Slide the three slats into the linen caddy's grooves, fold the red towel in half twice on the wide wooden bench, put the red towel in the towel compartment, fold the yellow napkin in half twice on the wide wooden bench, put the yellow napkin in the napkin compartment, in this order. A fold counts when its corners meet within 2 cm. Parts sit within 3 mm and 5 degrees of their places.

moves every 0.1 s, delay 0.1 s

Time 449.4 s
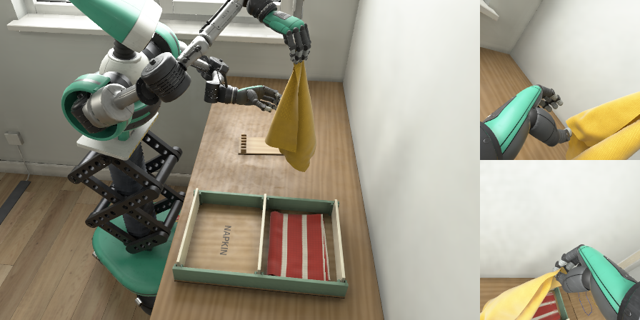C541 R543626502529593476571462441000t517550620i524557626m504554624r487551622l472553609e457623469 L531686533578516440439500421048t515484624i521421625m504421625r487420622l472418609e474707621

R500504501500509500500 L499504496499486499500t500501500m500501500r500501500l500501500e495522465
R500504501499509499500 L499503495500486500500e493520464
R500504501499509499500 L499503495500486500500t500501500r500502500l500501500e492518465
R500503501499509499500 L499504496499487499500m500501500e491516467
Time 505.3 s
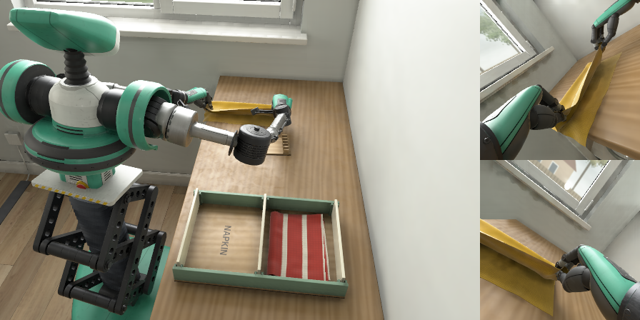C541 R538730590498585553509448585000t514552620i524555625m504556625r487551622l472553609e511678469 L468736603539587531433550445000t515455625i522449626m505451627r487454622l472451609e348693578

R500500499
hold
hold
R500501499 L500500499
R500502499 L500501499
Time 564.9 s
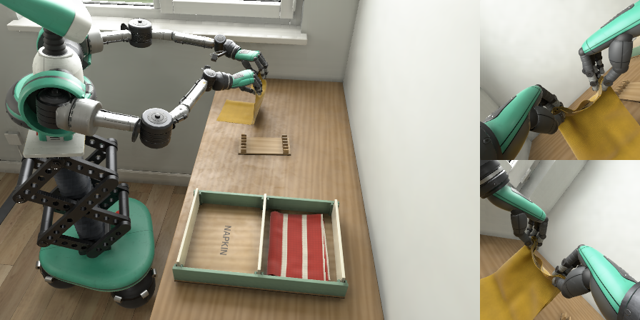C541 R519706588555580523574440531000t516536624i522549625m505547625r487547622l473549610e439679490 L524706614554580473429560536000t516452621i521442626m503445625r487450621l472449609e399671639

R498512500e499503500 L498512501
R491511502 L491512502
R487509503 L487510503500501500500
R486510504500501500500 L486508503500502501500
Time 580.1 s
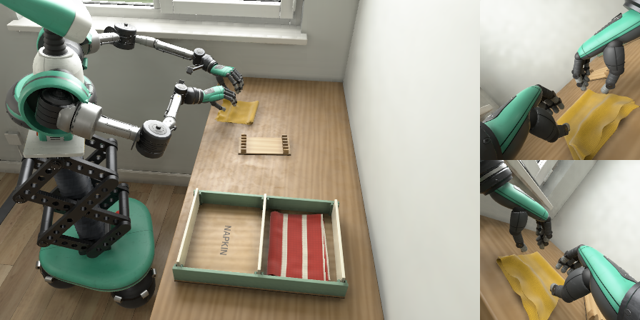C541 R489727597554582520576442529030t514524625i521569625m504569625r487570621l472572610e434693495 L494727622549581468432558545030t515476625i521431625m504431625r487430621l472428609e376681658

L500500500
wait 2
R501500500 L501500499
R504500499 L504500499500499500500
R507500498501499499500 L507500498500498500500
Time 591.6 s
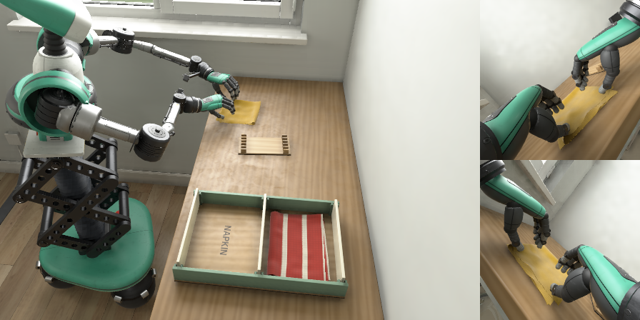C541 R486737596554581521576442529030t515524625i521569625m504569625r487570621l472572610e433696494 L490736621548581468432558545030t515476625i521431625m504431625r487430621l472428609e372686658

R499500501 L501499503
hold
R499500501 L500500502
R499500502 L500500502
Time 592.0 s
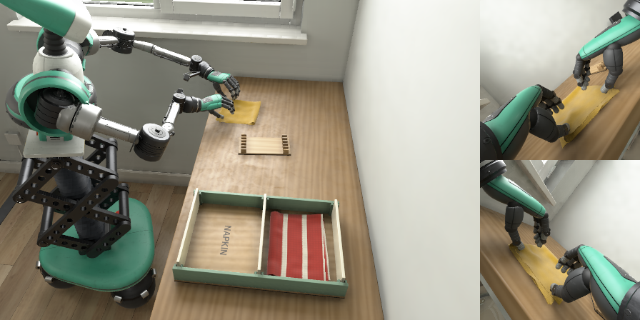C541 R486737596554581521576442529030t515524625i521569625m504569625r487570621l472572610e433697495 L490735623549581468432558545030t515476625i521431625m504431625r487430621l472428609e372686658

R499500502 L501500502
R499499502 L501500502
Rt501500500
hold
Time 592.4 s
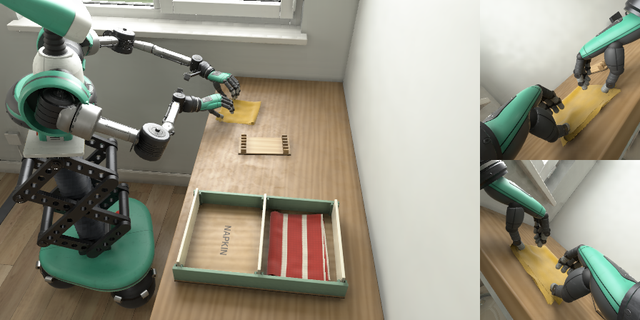C541 R486737597554581521576442529030t515524625i521569625m504569625r487570621l472572610e432697495 L491736623548581468432558545030t515476625i521431625m504431625r487430621l472428609e373687658

R499498500 L500498500
R499496500 L499496500
R500492500 L499492501
R500489500 L500489500
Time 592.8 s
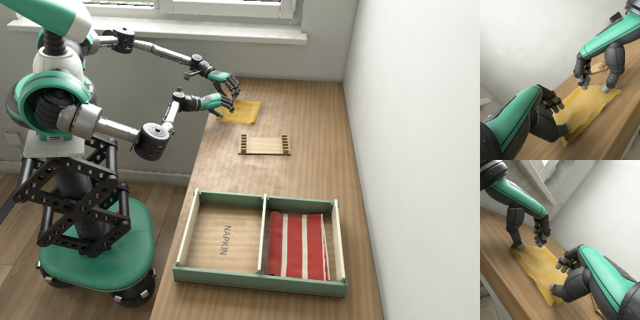C541 R486734597554581521576442529030t515524625i521569625m504569625r487570621l472572610e433696495 L490733624549581468432558545030t515476625i521431625m504431625r487430621l472428609e372686659

R500487499 L502487499
R501486499 L503487498
R503487499 L505489497
R504490499e504492499 L506491497
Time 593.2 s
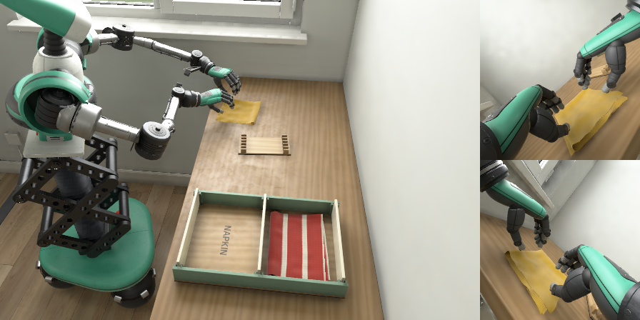C541 R486729597554581521576442529030t515524625i521569625m504569625r487570621l472572610e434694494 L492728623549581468432558545030t515476625i521431625m504431625r487430621l472428609e373683659

R503493499 L504494498
R502494500 L502496499
R500497500
hold
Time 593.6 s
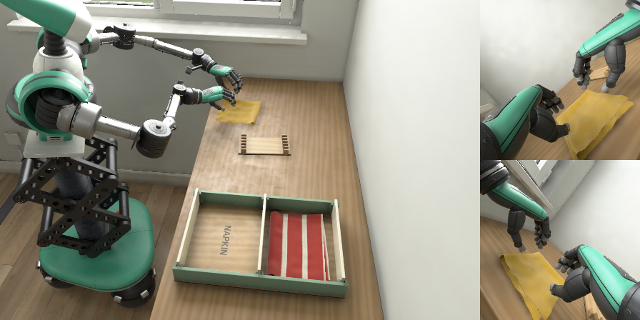C541 R487727597554581521576442529030t515524625i521569625m504569625r487570621l472572610e435692494 L493727622548581468432558545030t515476625i521431625m504431625r487430621l472428609e374682659

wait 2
R500500499
R499501498
R499503497
R499505496
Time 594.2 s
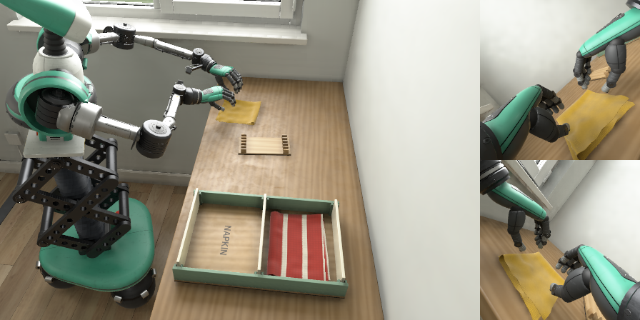C541 R487727596554581521576442529030t515524625i521569625m504569625r487570621l472572610e434693493 L493727622548581468432558545030t515476625i521431625m504431625r487430621l472428609e374682659

R498506494
R497507493
R498507493
R498507494
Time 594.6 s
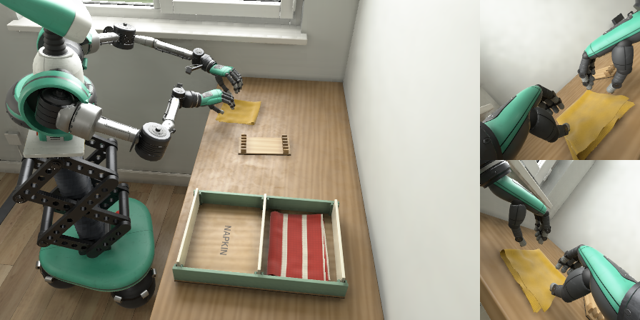C541 R486730594554581521576442529030t515524625i521569625m504569625r487570621l472572610e434694491 L493727622548581468432558545030t515476625i521431625m504431625r487430621l472428609e374682659

R498507494
R498508494
R499509496
R499509498
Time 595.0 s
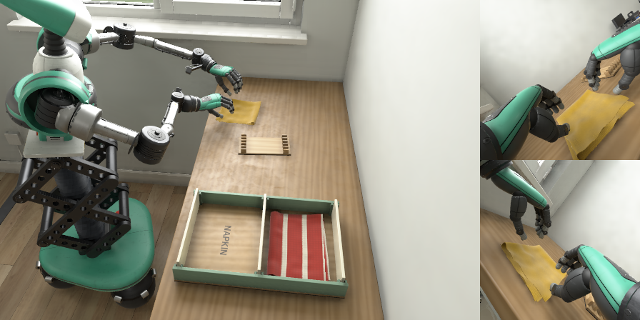C541 R486734591554581521576442529030t515524625i521569625m504569625r487570621l472572610e433696489 L493727622548581468432558545030t515476625i521431625m504431625r487430621l472428609e374682659

R499508499
R499507500
R500506500
R500503500
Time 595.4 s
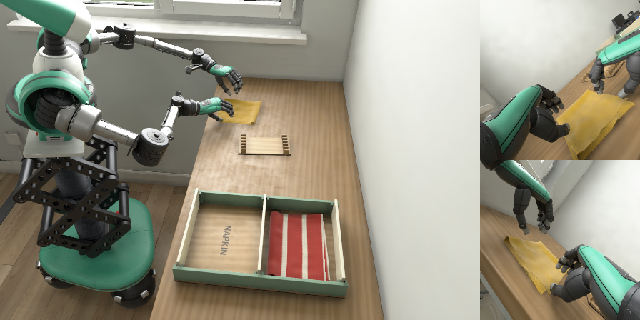C541 R485737591554581521576442529029t515525625i521569625m504569625r487570621l472572610e432697489 L493727622548581468432558545030t515476625i521431625m504431625r487430621l472428609e374682659

R500502500t499499500
R500502500t499498500
R499501500t499497500
R498501500
R497501501t500496501
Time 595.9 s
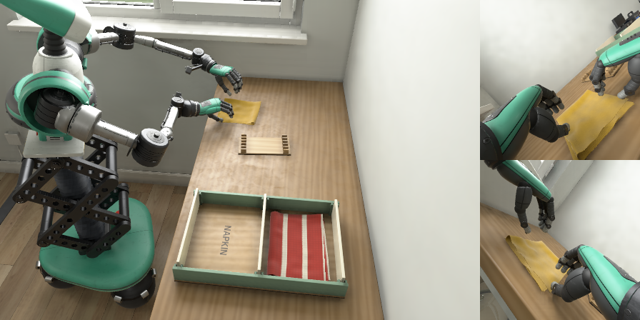C541 R485738591554581521576442529027t515527624i521569625m504569625r487570621l472572610e432698489 L493727622549581468432558545030t515476625i521431625m504431625r487430621l472428609e374682659

R497500501t500495501
R497500501t500494501e502497501
R497501501
R497501501t500494501
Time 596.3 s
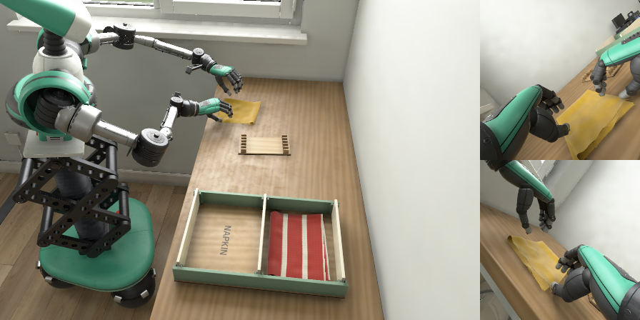C541 R484738591555581521576442529028t514526624i521569625m504569625r487570621l472572610e433697490 L493727622548581468432558545030t515476625i521431625m504431625r487430621l472428609e374682659

R497501501t501494501
R497501501t501493501
R497502500
R497502500t501493501
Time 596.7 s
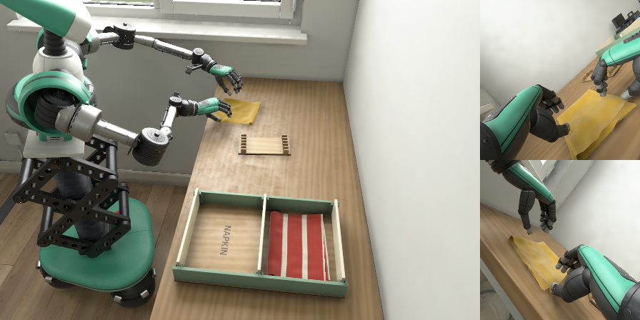C541 R483738592555581521576442529028t515526624i521569625m504569625r487570621l472572610e432697490 L493727622549581468432558545030t515476625i521431625m504431625r487430621l472428609e374682659

R497502500
Rt501492501
hold
R499500500
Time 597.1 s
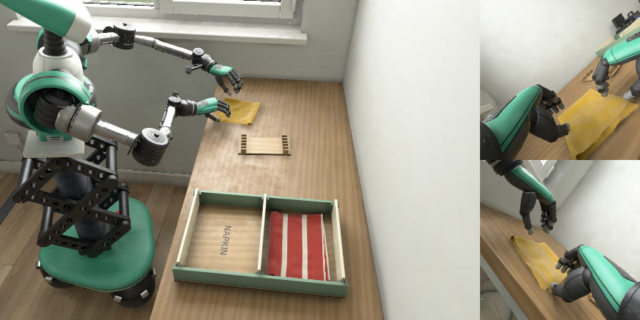C541 R482738592555581521576442529028t515526624i521569625m504569625r487570621l472572610e432697490 L493727622549581468432558545030t515476625i521431625m504431625r487430621l472428609e374682659

R499497500t501491502
R500493500
R501489500
R502486501t500498500
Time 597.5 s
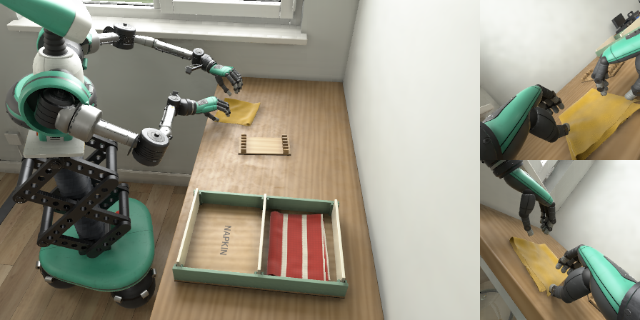C541 R482736592554581521576442529036t516518626i521569625m504569625r487570621l472572610e433697489 L493727622548581468432558545030t515476625i521431625m504431625r487430621l472428609e374682659

R504485503t499505499
R507486506t499506499
R509489508t499506499
R509491508
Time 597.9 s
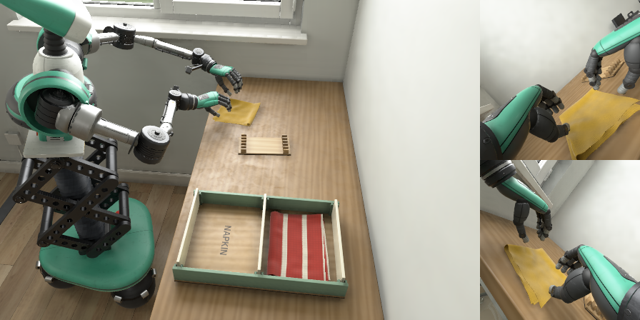C541 R485729594554581521576442529031t515523625i521569625m504569625r487570621l472572610e434695491 L493727622549581468432558545030t515476625i521431625m504431625r487430621l472428609e374682659

R508492507e503493508
R506494505
R503496503500500500500
hold
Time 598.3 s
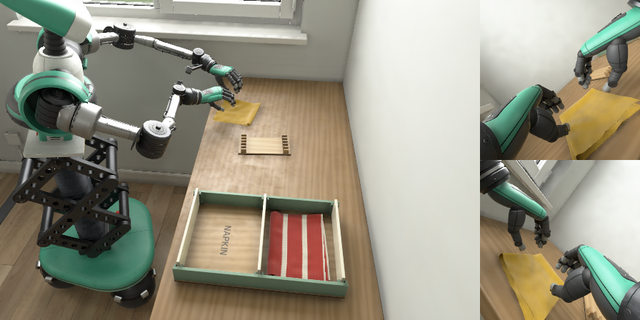C541 R487727596554581521576442529030t515524625i521569625m504569625r487570621l472572610e435693494 L493727622549581468432558545030t515476625i521431625m504431625r487430621l472428609e374682659

hold
R500500500
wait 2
R499500500
R497500500 L499501500
R495501501 L497502500
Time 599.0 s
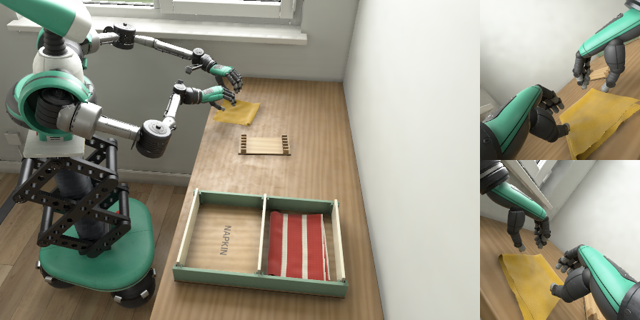C541 R487727596554581521576442529030t515524625i521569625m504569625r487570621l472572610e434693494 L493727622549581468432558545030t515476625i521431625m504431625r487430621l472428609e374682659

R493502501 L495502500
R490503501 L494502499
R489504501 L494503499
R490504502 L494504499
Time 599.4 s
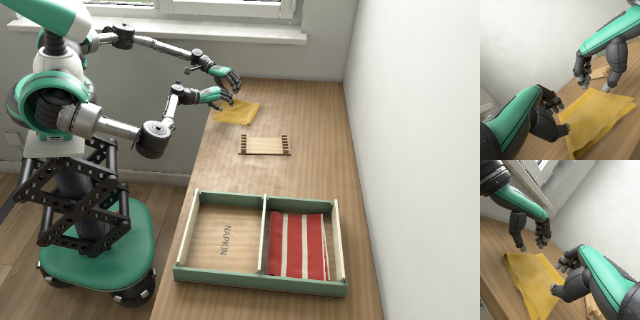C541 R484728597554581521576442529030t515524625i521569625m504569625r487570621l472572610e434694494 L491728622549581468432558545030t515476625i521431625m504431625r487430621l472428609e372682660

R490503502 L494504499
R490504502 L494505499
R490505501 L495505500
R491506501 L496505500
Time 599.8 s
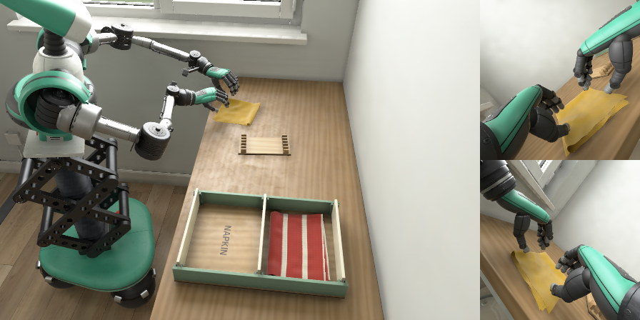C541 R480730598554581521576442529030t515524625i521569625m504569625r487570621l472572610e433696495 L489730622549581468432558545030t515476625i521431625m504431625r487430621l472428609e370683661

R493507501 L498505500
R496509501e499501502 L499506500
R499511500 L499507499
R500510500 L500507499
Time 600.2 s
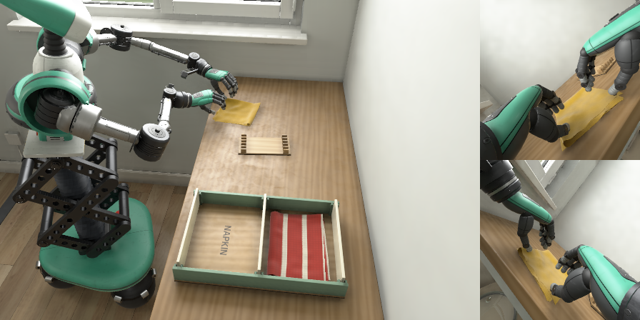C541 R477734598554581521576442529030t515524625i521569625m504569625r487570621l472572610e432697496 L488733622549581468432558545030t515476625i521431625m504431625r487430621l472428609e370685660

R499508500 L500505500
R499505500 L500503500
R500503500 L500502500
R500501500 L501501501
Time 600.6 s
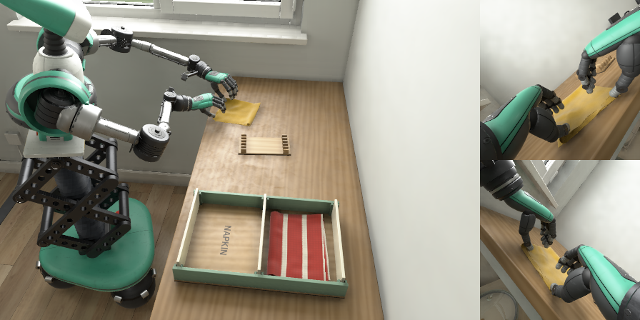C541 R477737598554581521576442529030t515524625i521569625m504569625r487570621l472572610e431698496 L488735622549581468432558545030t515476625i521431625m504431625r487430621l472428609e370686660

L501500502
L501500503
L500500503
L500500503
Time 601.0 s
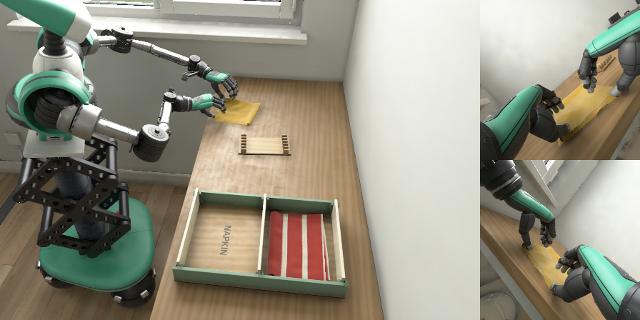C541 R477737598554581521576442529029t515525624i521569625m504569625r487570621l472572610e431698496 L488735623549581468432558545030t515476625i521431625m504431625r487430621l472428609e371686659

L500501503
Rt501499500 L501501503
L501500502
L501500502
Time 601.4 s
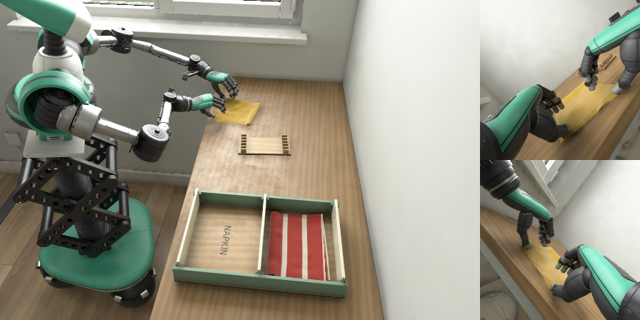C541 R477737598554581521576442529029t515525624i521569625m504569625r487570621l472572610e431698496 L489736624548581468432558545030t515476625i521431625m504431625r487430621l472428609e371686659

L501500502
L501500503
Rt500499500 L501500503
L500501502
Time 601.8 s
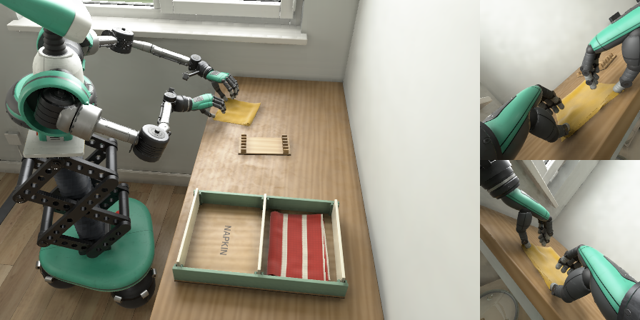C541 R477737598554581521576442529030t515524624i521569625m504569625r487570621l472572610e431698496 L489736625548581468432558545030t515476625i521431625m504431625r487430621l472428609e371687659

L500501502
L501500502
L501500502
L501500502
